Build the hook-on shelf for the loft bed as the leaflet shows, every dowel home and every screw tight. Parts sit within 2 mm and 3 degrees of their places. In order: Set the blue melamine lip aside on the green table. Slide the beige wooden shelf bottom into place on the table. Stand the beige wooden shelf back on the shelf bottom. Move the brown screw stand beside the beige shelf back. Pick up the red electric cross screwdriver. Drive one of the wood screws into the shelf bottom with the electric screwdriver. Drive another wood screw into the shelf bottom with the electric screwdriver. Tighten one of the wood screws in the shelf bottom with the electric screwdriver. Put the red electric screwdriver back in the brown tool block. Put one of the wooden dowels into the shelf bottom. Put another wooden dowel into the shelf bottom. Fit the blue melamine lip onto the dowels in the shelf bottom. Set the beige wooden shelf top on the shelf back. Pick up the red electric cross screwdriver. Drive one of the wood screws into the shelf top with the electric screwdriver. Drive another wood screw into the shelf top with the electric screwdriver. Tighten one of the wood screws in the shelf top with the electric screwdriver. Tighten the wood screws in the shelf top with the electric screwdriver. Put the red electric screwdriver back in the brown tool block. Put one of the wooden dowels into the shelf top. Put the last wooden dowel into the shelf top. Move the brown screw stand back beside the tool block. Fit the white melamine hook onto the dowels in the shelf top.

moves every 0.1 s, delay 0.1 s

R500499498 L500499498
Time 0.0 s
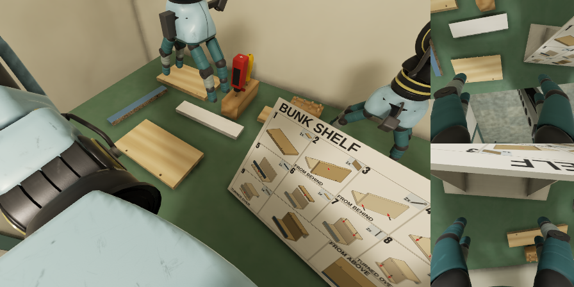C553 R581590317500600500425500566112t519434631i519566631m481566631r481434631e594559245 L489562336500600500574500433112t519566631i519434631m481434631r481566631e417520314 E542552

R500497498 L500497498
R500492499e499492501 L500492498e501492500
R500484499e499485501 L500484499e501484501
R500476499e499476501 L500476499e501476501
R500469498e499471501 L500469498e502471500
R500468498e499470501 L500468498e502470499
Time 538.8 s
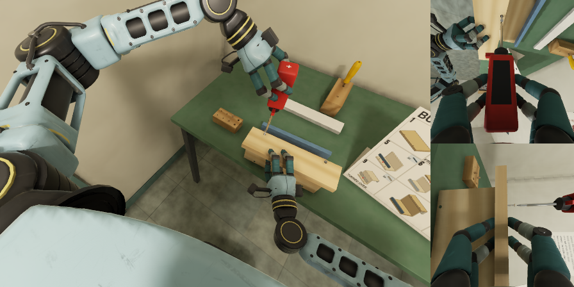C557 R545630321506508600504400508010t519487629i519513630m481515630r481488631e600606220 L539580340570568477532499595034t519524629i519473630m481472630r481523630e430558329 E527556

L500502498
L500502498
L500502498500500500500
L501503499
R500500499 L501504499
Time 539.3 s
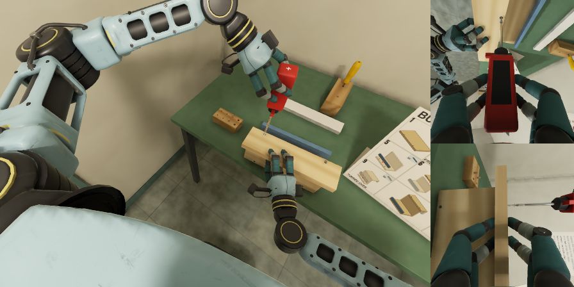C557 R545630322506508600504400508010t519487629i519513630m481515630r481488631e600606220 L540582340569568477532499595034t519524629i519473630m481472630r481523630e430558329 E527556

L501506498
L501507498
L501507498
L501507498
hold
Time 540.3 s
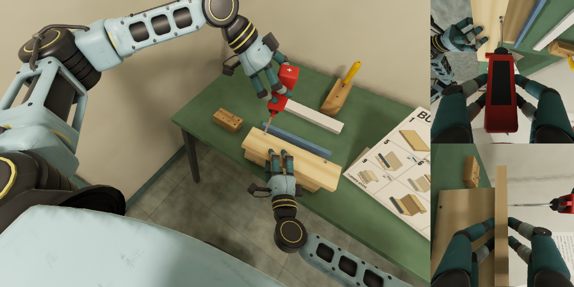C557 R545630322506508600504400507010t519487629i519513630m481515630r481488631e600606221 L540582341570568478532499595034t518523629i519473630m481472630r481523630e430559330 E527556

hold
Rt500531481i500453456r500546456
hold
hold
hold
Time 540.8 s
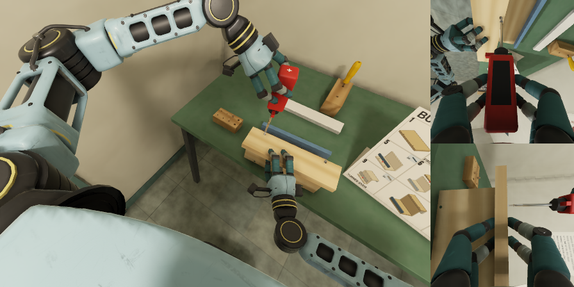C557 R545630322506508600504400507010t519486629i519513630m481515630r481488631e600606221 L540583341570568478531499595034t518523629i519473630m481472630r481523630e431559330 E527556

hold
hold
hold
hold
hold
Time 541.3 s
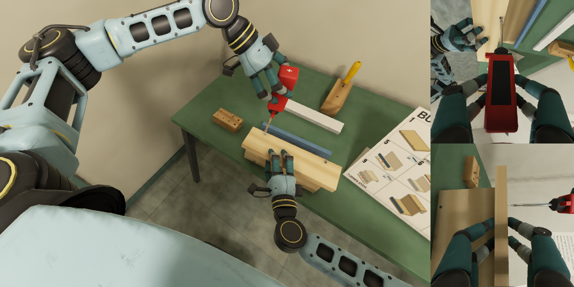C557 R545630322506508600504400507010t519486629i519513630m481515630r481488631e600606221 L540583341570568478531499595034t518523629i519473630m481472630r481523630e430559329 E527556

hold
L500505498
L500506498
hold
L501507499
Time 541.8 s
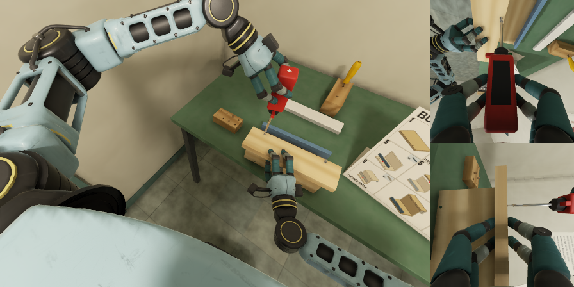C557 R545630322506508600504400507010t519486629i519513630m481515630r481488631e600606221 L540583341570568478531499595034t518523629i519473630m481472630r481523630e430559329 E527556

L501507499
hold
hold
L501507499
hold
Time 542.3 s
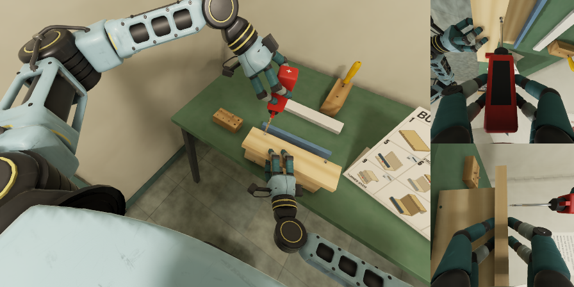C557 R545630322506508600504400507010t519486629i519513630m481515630r481488631e600606221 L540583341570568478531499595034t518523629i519473630m481472630r481523630e430559330 E527556

L501507499
L501507499
L501508499
hold
hold
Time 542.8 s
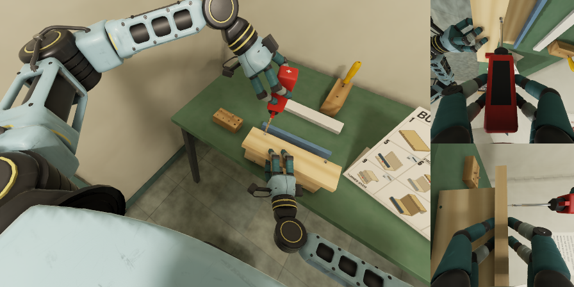C557 R545630322506508600504400507010t519486629i519513630m481515630r481488631e600606221 L540583341570568478531499595034t518523629i519473630m481472630r481523630e430559330 E527556

L501508498t500464481i500553464r500450463
hold
hold
hold
hold
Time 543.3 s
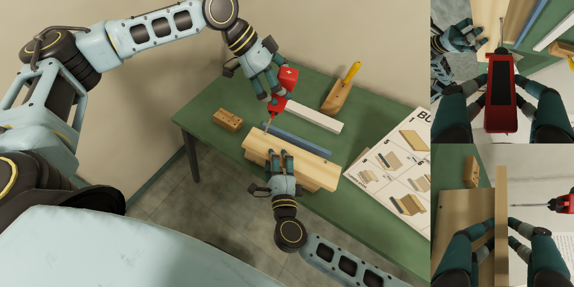C557 R545630322506508600504400507010t519486629i519513630m481515630r481488631e600606221 L540584341570568478531499595034t518523629i519473630m481472630r481523630e430559330 E527556

hold
hold
L501507499
hold
hold
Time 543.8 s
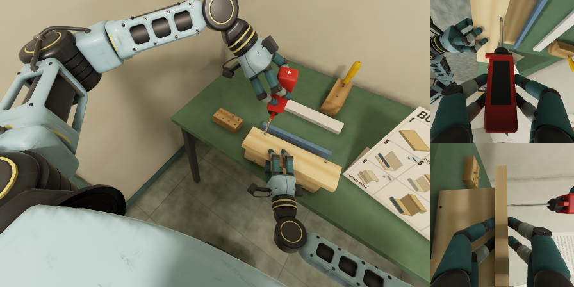C557 R545630322506508600504400507010t519486629i519513630m481515630r481488631e600606221 L540584341570568478531499595034t518523629i519473630m481472630r481523630e430559330 E527556

hold
hold
hold
hold
L500507499
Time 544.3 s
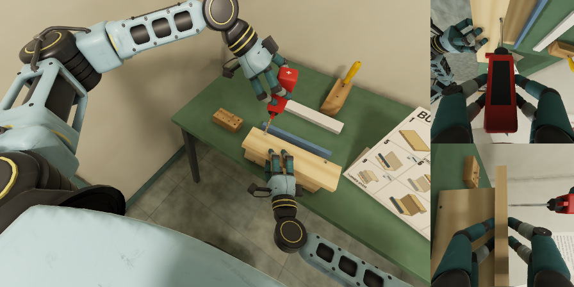C557 R545630322506508600504400507010t519486629i519513630m481515630r481488631e600606221 L540584341570568478531499595034t518523629i519473630m481472630r481523630e430559330 E527556

hold
hold
hold
hold
hold
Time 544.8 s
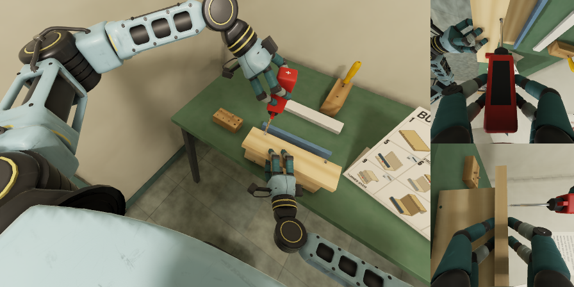C557 R545630322506508600504400507010t519486629i519513630m481515630r481488631e600606221 L540584341570568478531499595034t518523629i519473630m481472630r481523630e430559329 E527556

L501507499
hold
hold
hold
hold
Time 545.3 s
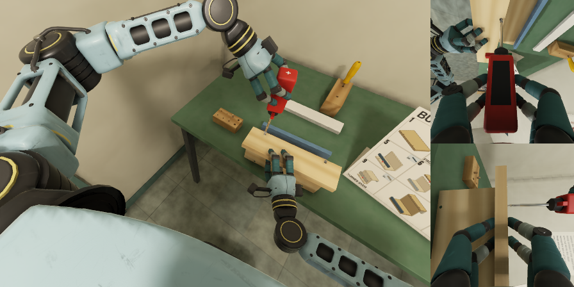C557 R545630322506508600504400507010t519486629i519513630m481514630r481488631e600606221 L540584341570568478531499595034t518523629i519473630m481472630r481523630e430559329 E527556

hold
Rt500530482i500453455m500453458 L500507498
hold
hold
L501507499
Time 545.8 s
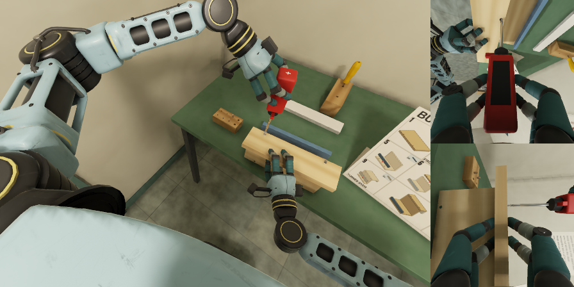C557 R545630322506508600504400507010t518486630i519513630m481514630r481488631e600606221 L540584341570568478531499595034t518523629i519473630m481472630r481523630e430560329 E527556

hold
hold
hold
hold
hold
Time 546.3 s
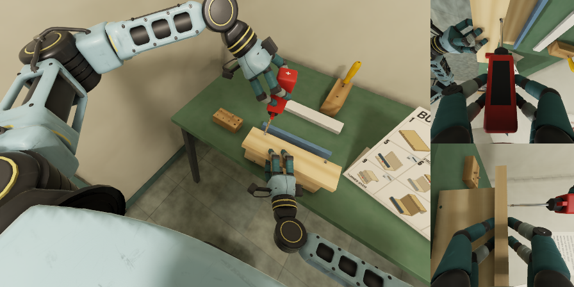C557 R545630322506508600504400507010t518486630i519513630m481514630r481488631e600606221 L540584341570568478531499595034t518523629i519473630m481472630r481523630e430560329 E527556

hold
hold
hold
hold
hold
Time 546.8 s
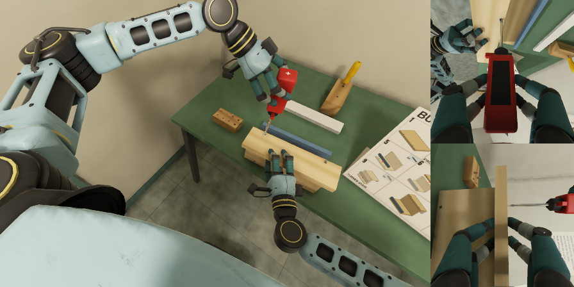C557 R545630322506508600504400507010t518486630i519513630m481514630r481488631e600606221 L540585341570568478531499595034t518523629i519473630m481472630r481523630e430560329 E527556

hold
hold
hold
hold
hold
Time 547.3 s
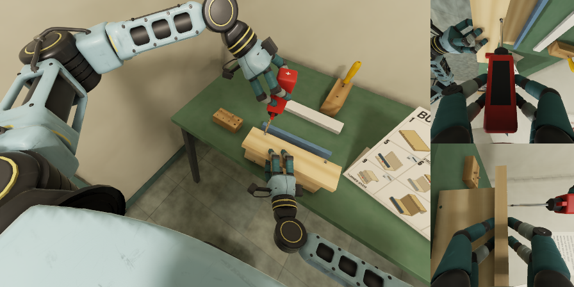C557 R545630322506508600504400507010t518486630i519513630m481514630r481488631e600606221 L540585341570568478531499595034t518523629i519473630m481472630r481523630e430560329 E527556

hold
hold
hold
hold
hold
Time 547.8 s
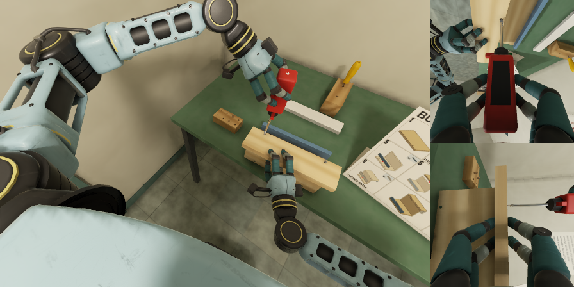C557 R545630322506508600504400507010t518486630i519513630m481514630r481488631e600606221 L540585341570568478531499595034t518523629i519473630m481472630r481523630e430560329 E527556

hold
hold
hold
hold
hold
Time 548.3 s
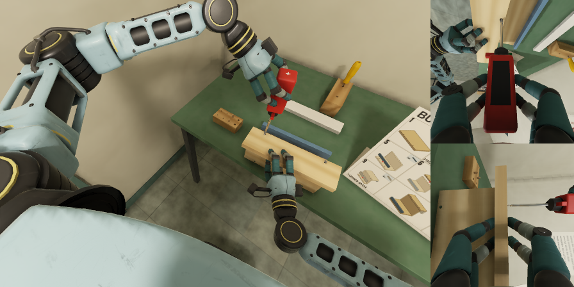C557 R545630322506508600504400507010t518486630i519513630m481514630r481488631e600606221 L540585341570568478531499595034t518523629i519473630m481472630r481523630e430560329 E527556

hold
hold
hold
hold
R500500500
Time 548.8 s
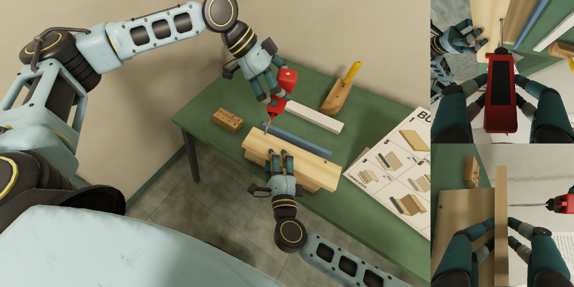C557 R545630322506508600504400507010t518486630i519513630m481514630r481488631e600606221 L540585341570568478531499595034t518523629i519473630m481472630r481523630e430560329 E527556

R500500501500500499500
hold
hold
R500500500500500500500
hold
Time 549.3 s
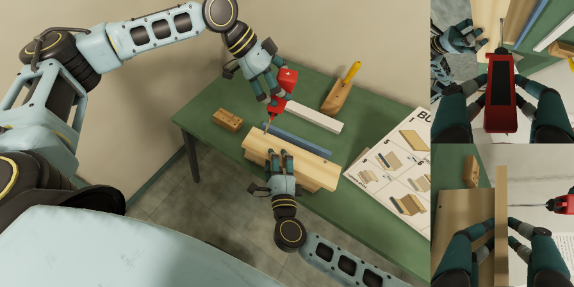C557 R545630322506507600503400507010t518486630i519513630m481514630r481488631e600606221 L540585341570568478531499595034t518523629i519473630m481472630r481523630e430560329 E527556

hold
hold
hold
hold
R500501500
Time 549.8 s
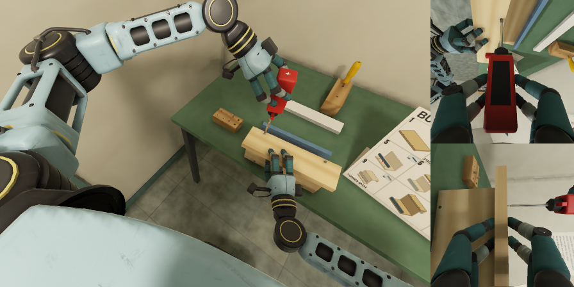C557 R545630322506507600504400507010t518486630i519513630m481514630r481488631e600606221 L540585341570568478531499595034t518523629i519473630m481472630r481523630e430560329 E527556

hold
hold
R500500500
hold
hold
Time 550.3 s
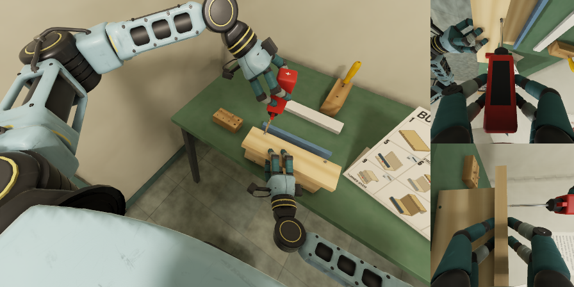C557 R545631322506507600503400507010t518486630i519513630m481514630r481488631e599606221 L540585341570568478531499595034t518523629i519473630m481472630r481523630e430560329 E527556

hold
hold
hold
hold
hold
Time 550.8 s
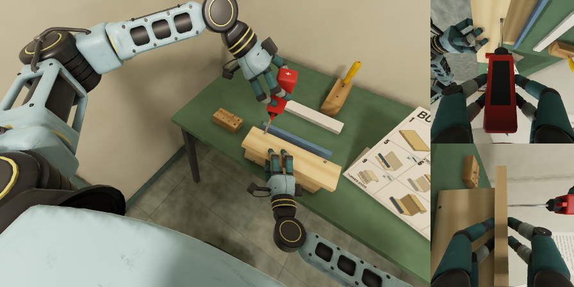C557 R545630322506507600503400507010t518486630i519513630m481514630r481488631e599606221 L540585341570568478531499595034t518523629i519473630m481472630r481523630e430560329 E527556

hold
hold
L500507499
Le500499500
Rt500530483i500453454r500546455 L500508499
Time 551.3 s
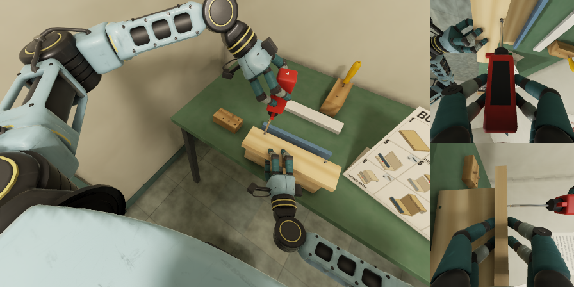C557 R545630322506507600503400507010t518486630i519513630m481514630r481488631e599606221 L540585341570568478531499595034t518523629i519473630m481472630r481523630e430560329 E527556

hold
hold
hold
hold
hold
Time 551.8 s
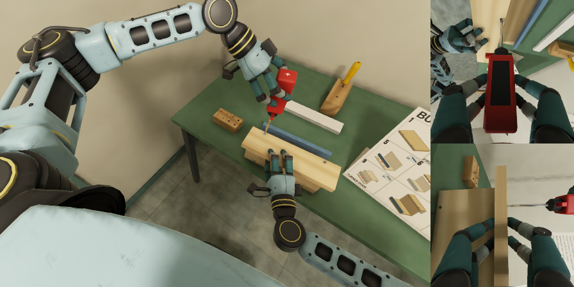C557 R545631323506507600504400507010t518486630i519513630m481514630r481488631e599606222 L540585341570568478531498595034t518523629i519472630m481472630r481523630e430559330 E527556

hold
hold
hold
hold
hold
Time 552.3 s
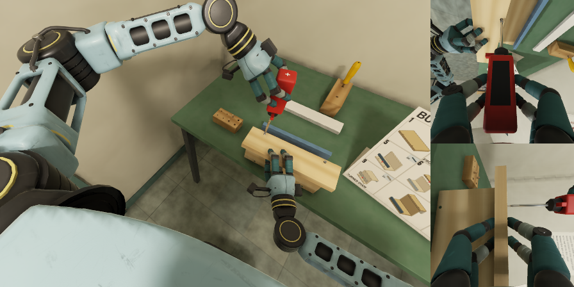C557 R545631323506507600504400507010t518486630i519513630m481514630r481488631e599606221 L540585341570568478531499595034t518523629i519472631m481472630r481523630e430559330 E527556

hold
hold
hold
hold
hold
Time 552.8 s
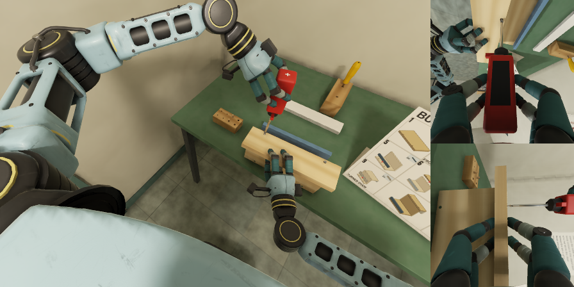C557 R545631322506507600504400507010t518486630i519513630m481514630r481488631e599606221 L540585341570568478531499595034t518523629i519472631m481472630r481523630e430559329 E527556

hold
hold
hold
hold
hold
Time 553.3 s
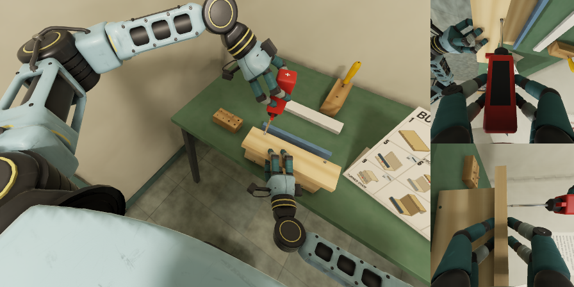C557 R545631322506507600504400507010t518486630i519513630m481514630r481488631e599606221 L540585341570568478531499595034t518523629i519472631m481472630r481523630e430559329 E527556

hold
hold
hold
hold
hold
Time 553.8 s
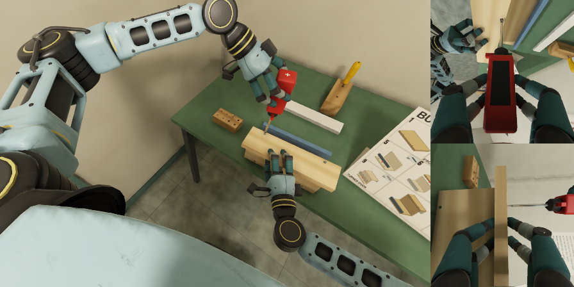C557 R545631322506507600504400507010t518486630i519513630m481514630r481488631e599606221 L540585341570568478531499595034t518523629i519472631m481472630r481523630e430559329 E527556

hold
hold
hold
hold
hold
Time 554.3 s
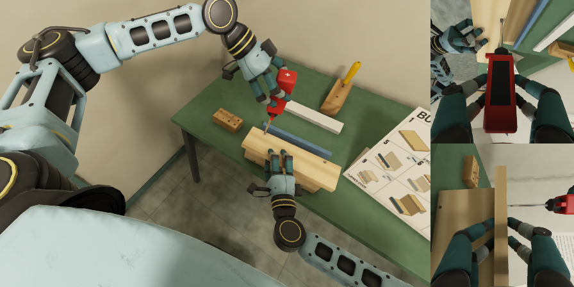C557 R545631322506507600504400507010t518486630i519513630m481514630r481488631e599606221 L540585341570568478531499595034t518523629i519472631m481472630r481523630e430559329 E527556

hold
hold
hold
hold
hold
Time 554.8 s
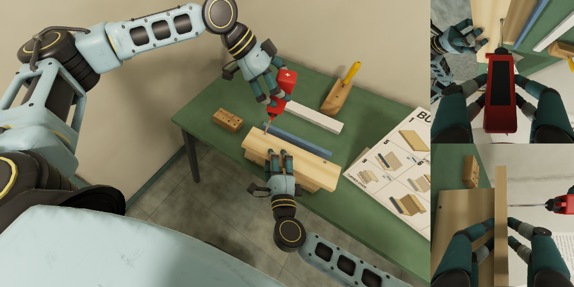C557 R545631322506507600504400507010t518486630i519513630m481514630r481488631e599606221 L540585341570568478531499595034t518523629i519472631m481472630r481523630e430559329 E527556

hold
hold
hold
hold
L500507499
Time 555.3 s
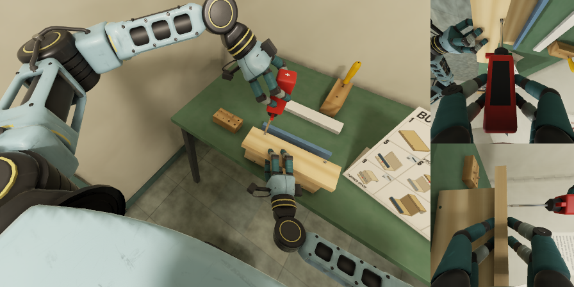C557 R545631322506507600504400507010t518486630i519513630m481514630r481488631e599606221 L540585341570568478531499595034t518523629i519472631m481472630r481523630e430559329 E527556

L500508499
hold
L500509499
hold
hold
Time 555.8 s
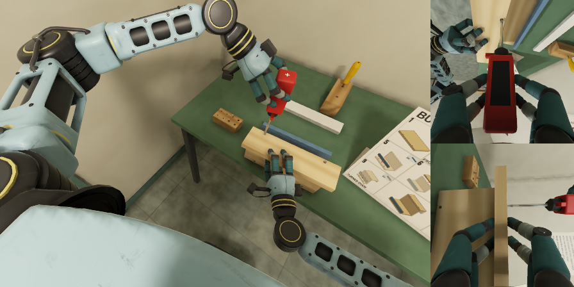C557 R545631323506507600504400507010t518486630i519513630m481514630r481488631e599606222 L540585341570568478531499595034t518523629i519472631m481472630r481523630e430559330 E527556

hold
hold
hold
hold
hold
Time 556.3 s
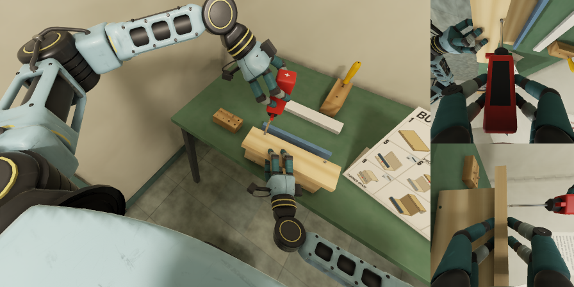C557 R545631323506507600504400507010t518486630i519513630m481514630r481488631e599606222 L540586341570568478531499595034t518523629i519472631m481472630r481523630e430559330 E527556

hold
hold
hold
hold
hold
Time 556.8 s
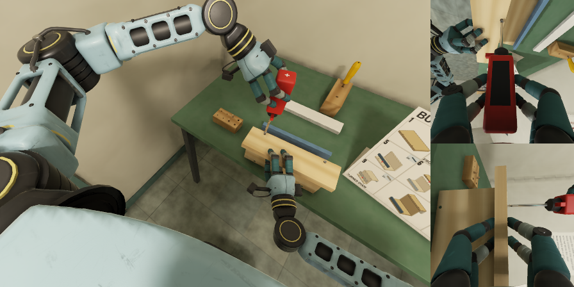C557 R545631323506507600504400507010t518486630i519513630m481514630r481488631e599606222 L540586341570568478531499595034t518523629i519472631m481472630r481523630e430559330 E527556

hold
hold
hold
hold
hold
